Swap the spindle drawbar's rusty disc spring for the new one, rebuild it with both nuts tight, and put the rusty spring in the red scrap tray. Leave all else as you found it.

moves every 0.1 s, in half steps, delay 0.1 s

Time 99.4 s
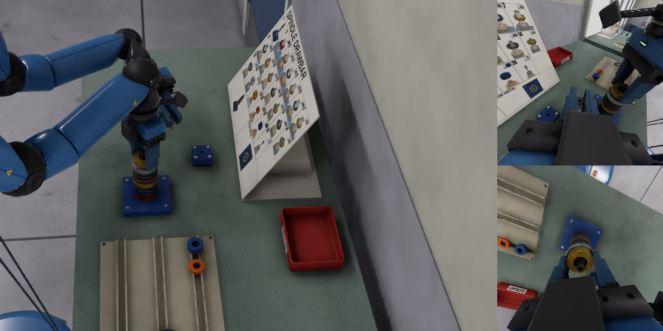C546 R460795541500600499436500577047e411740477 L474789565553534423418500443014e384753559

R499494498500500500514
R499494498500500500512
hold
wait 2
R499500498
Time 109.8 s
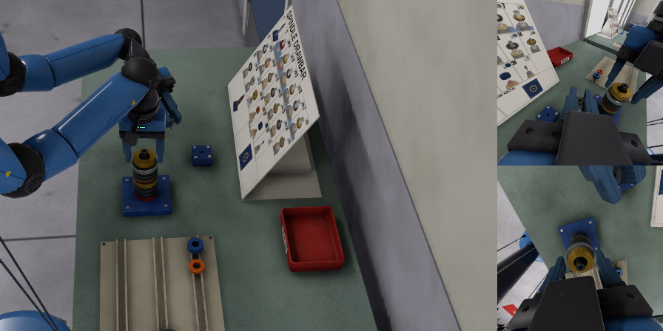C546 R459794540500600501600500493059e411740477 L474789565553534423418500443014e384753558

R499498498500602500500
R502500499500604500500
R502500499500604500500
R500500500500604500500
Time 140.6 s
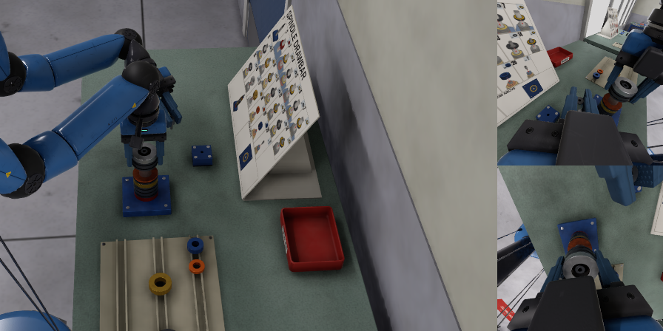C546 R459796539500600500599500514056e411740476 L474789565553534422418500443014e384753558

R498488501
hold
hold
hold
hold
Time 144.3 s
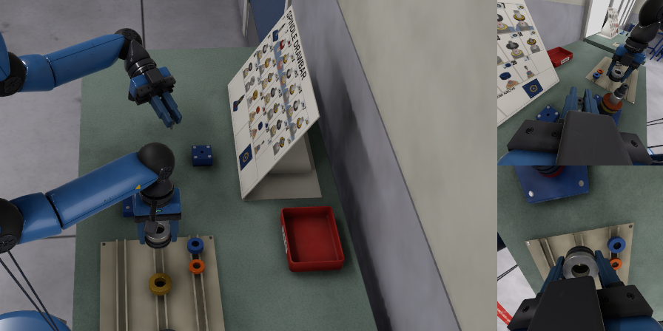C546 R470815499500600500599500514056e405751453 L474789565553534423418500443014e384753558

R500524497
R499518498
R498512501
R498510501
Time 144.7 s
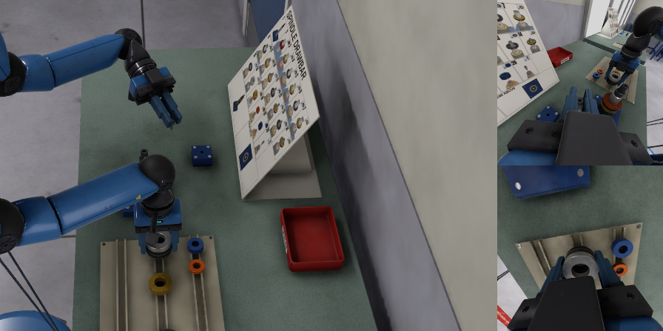C546 R470821498500600500599500514056e405751453 L474789565553534423418500443014e384753558

R498508501
R497506500
R498502501
hold
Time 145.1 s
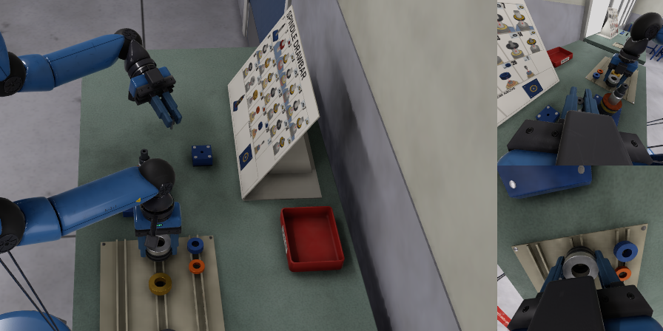C546 R470824499500600500599500514056e405751454 L474789565553534423418500443014e384753558

R500498500
R500500500
hold
hold
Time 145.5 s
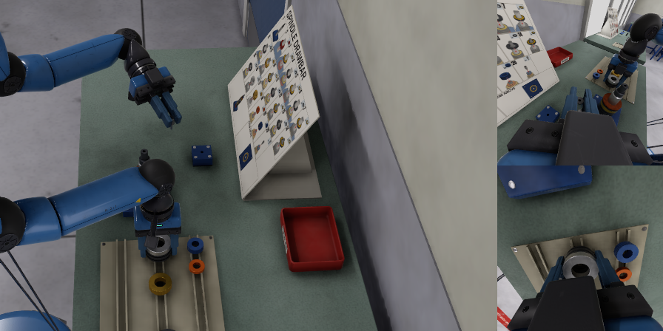C546 R470824499500600500599500514056e405750454 L474789565553534423418500443014e384753558

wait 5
R500502500500500500514
R500502500500500500513
hold
hold
hold
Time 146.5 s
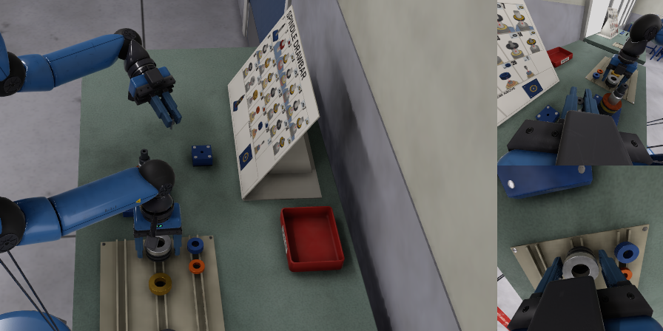C546 R470824499500600500599500514069e406750454 L474789565553534423418500443014e384753559

hold
hold
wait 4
R500492500
R499482498
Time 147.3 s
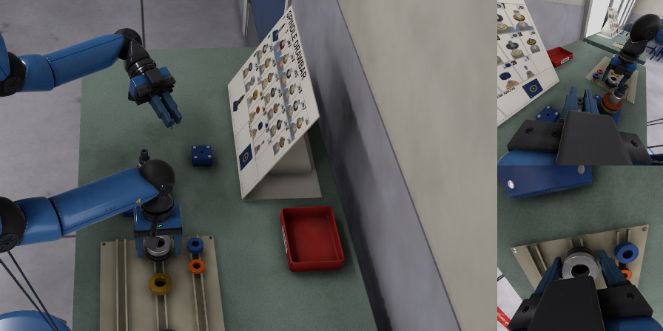C546 R470824499500600500599500514069e406750454 L474789565553534423418500443014e384753558

R499474498
R498466501
R498458501
R498452501
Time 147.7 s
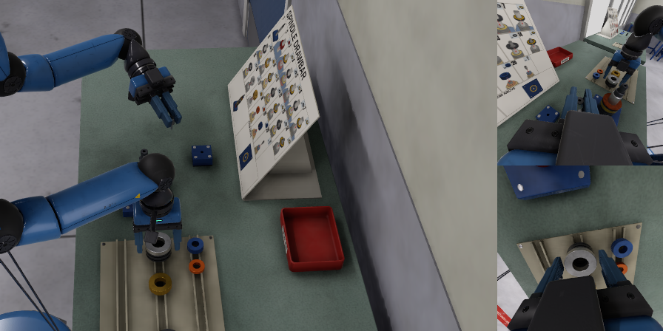C546 R470819499500600500599500514069e405751453 L474789565553534423418500443014e384753559

R500448503
R498446507
R496440520
R491436535
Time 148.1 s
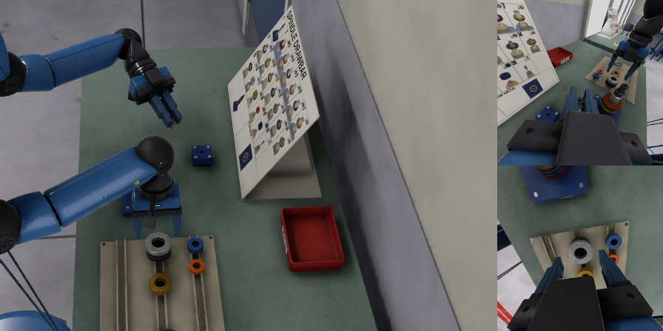C546 R469808500500600500599500514069e404751453 L474789565553534423418500443014e384753559

R485434550
R482436564
R481446572
R481460575
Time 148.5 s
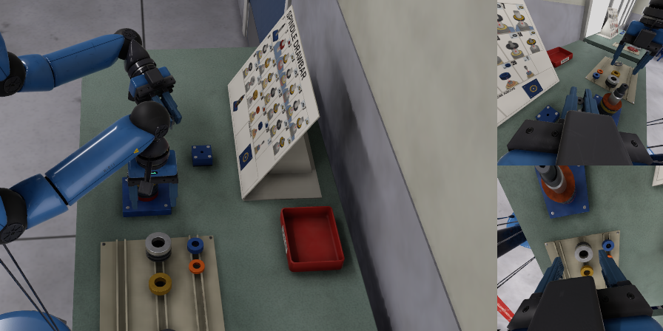C546 R467793510500600500599500514069e407749459 L474789565553534423418500443014e384753558

R478474578
R476484582
R478490575
R482496564
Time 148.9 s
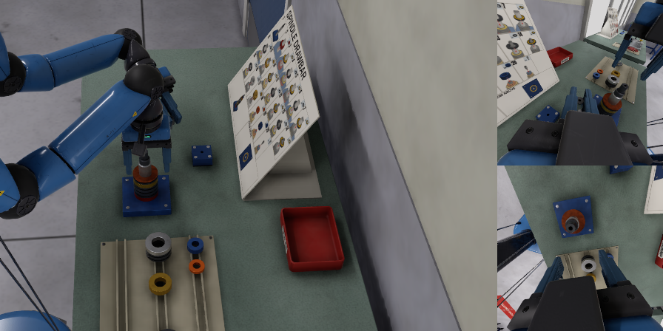C546 R462787528500600500599500514069e410744470 L474789565553534423418500443014e384753558

R489510545
R495526528
R498544515
R497556508
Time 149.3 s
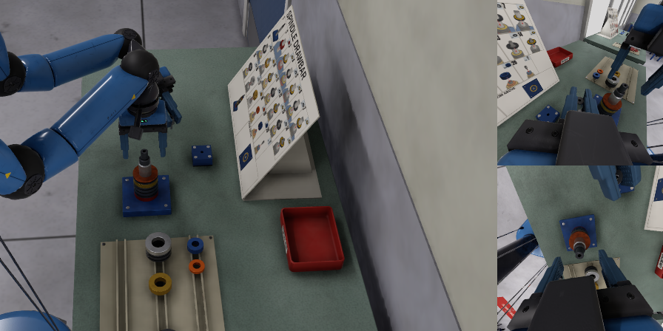C546 R460789539500600500599500514069e411740476 L474789565553534423418500443014e384753558

R497554503
R498542501
R498532501
R500526500
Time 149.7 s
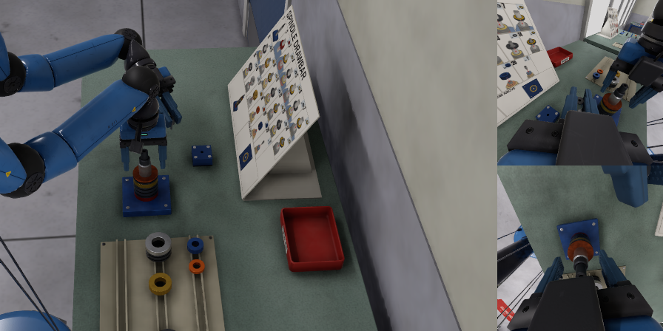C546 R459801540499600500599501514069e411740477 L474789565553534423418500443014e384753558

R500522500
R500518500
R500512500
R502506499
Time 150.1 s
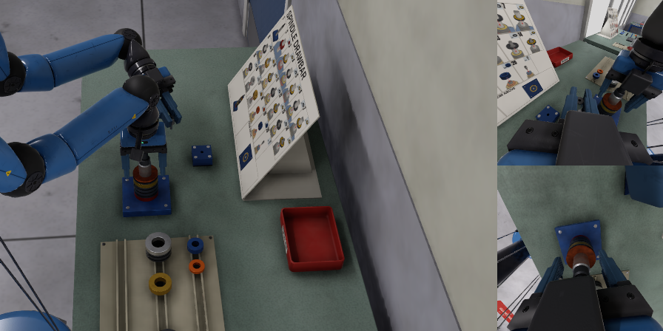C546 R459806540500600500599500514069e411740477 L474789565553534423418500443014e384753558

hold
R499500498
hold
hold
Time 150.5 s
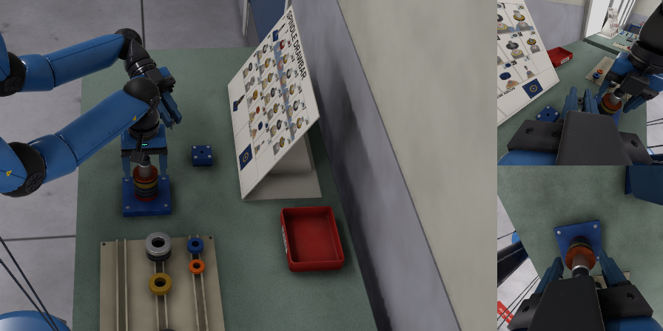C546 R459807540500600500599500514069e411740477 L474789565553534423418500443014e384753558

R500500500
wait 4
R500498500
R500496500500500500460
R500496500500500500460
R500498500500500500460
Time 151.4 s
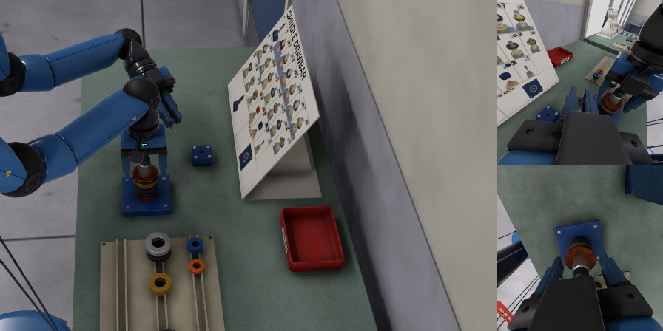C546 R459807540500600500599500514069e411740477 L474789565553534423418500443014e384753558

hold
R500500500500500500460
R500500500500500500490
R500500500500500500490
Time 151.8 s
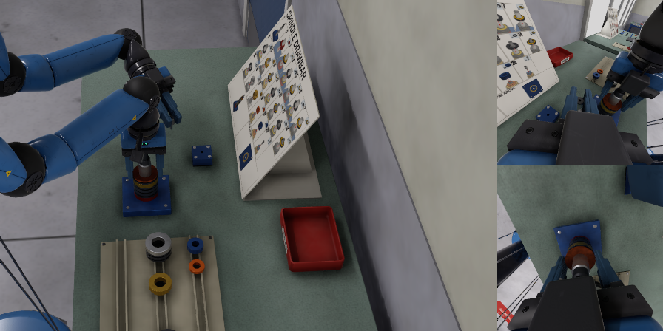C546 R459806540500600500599500514055e411740477 L474789565553534423418500443014e384753558

R500500500500500500490
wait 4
R500498500
R500496500
R500492500
R500490500
R499486498
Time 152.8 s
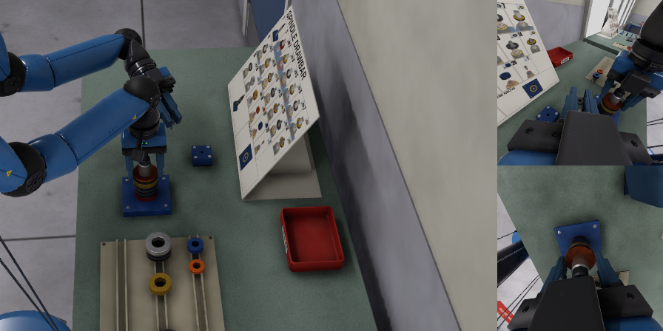C546 R459806540500600500599500514055e411740477 L474789565553534423418500443014e384753558

R499484498
R500482500
R500480500
R500476500
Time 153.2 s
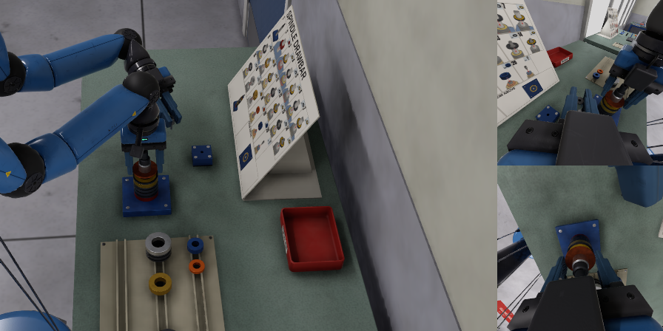C546 R459802540500600500599500514055e411740477 L474789565553534423418500443014e384753559

R499478498
R499480498
R499480498
R500482500
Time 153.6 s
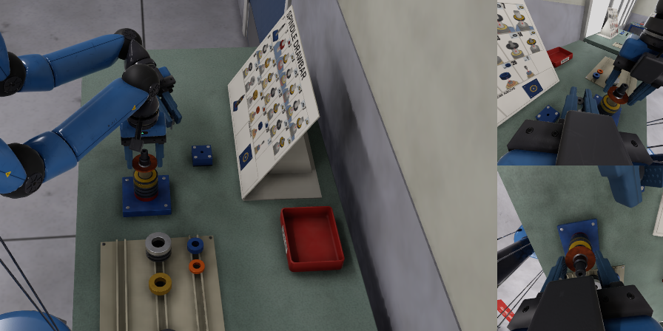C546 R459798540500600500599500514055e411740477 L474789565553534423418500443014e384753559

R500486500
R500492500
hold
hold
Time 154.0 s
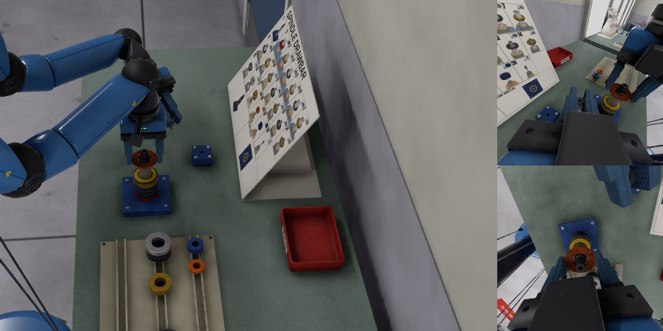C546 R459795540500600500599500514055e411740477 L474789565553534423418500443014e384753558

hold
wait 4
R500490500
R500482500
R500476500
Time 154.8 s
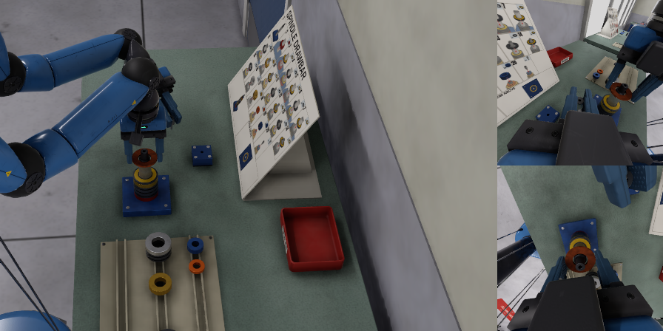C546 R459794540500600500599500514055e411740477 L474789565553534423418500443014e384753558

R499474498
R500464500
R500460500
R502466499500502500500
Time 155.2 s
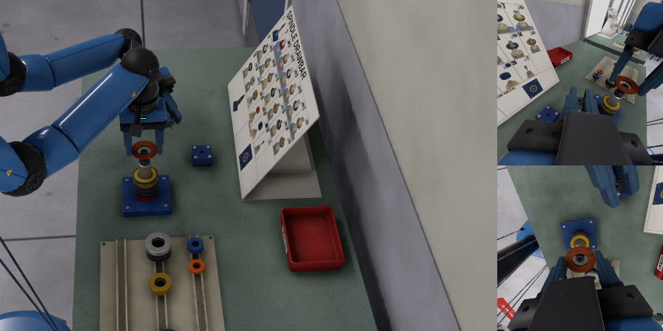C546 R459788540500600500599500514055e411740477 L474789565553534423418500443014e384753559

R505476496500506500500
R511482491503510500500
R515484484504514502500
R520488477504518502500
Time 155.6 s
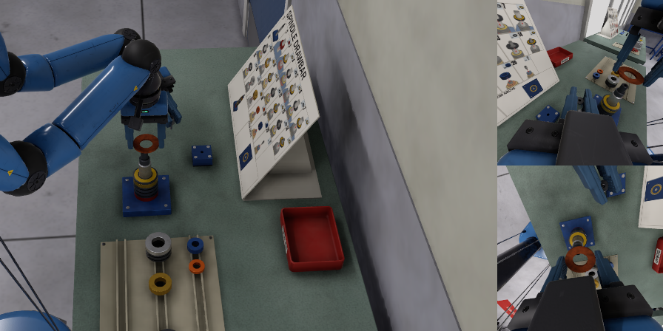C546 R461782539500600501600500510055e412739477 L474789565553534423418500443014e384753559

R527490473506522500500
R532490472507528499500
R536488468509532498500
R541490464509534498500
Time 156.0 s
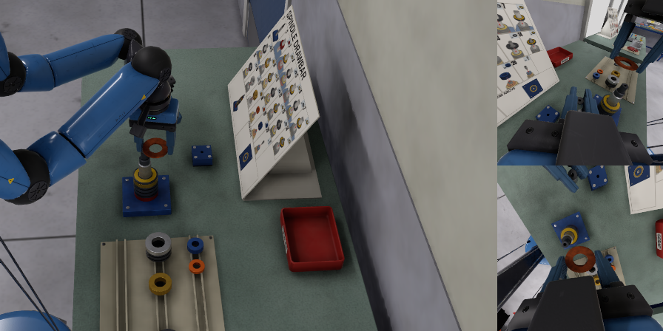C546 R467779533500600507599500489055e414741473 L474789565553534423418500443014e384753559

R543490465511534498500
R543488467510532496500
R542486469510530496500
R544486472512530495500
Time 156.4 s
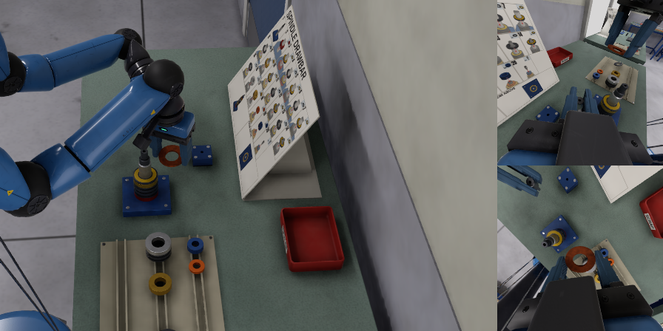C546 R477777525505599514593500464055e416742468 L474789565553534423418500443014e384753559

R546486473510530494500
R547484475510530494500
R550484472510528494500
R550484472511528491500
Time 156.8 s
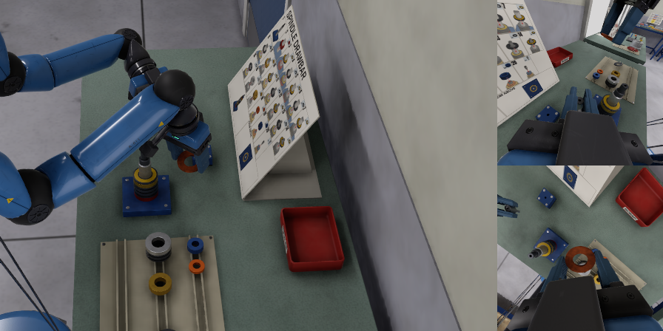C546 R487774519513597520583500444055e418743464 L474789565553534423418500443014e384753558

R549484473512528489500
R550486472512526489500
R552486471511524491500
R550488472509524489500
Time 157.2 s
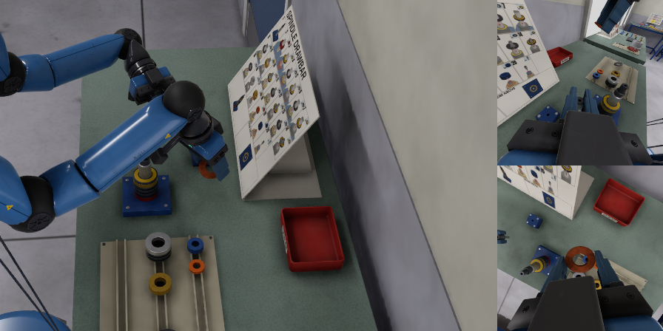C546 R498771513525594525570501428055e419743460 L474789565553534423418500443014e384753559

R549490473508524488500
R546490476508522488500
R545488479508520491500
R544488480506518489500
